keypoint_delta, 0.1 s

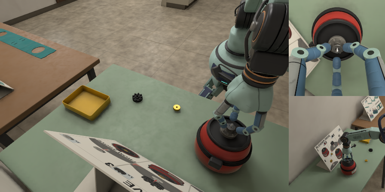R 219 380 268, 0 100 0, 100 0 7, 28, tips 0 -22 146, 19 11 147, -19 11 147. Camera 537, -3 71 70, 100 4 0

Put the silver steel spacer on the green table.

R501502500495500500504500500t500500500i500500500m500500500
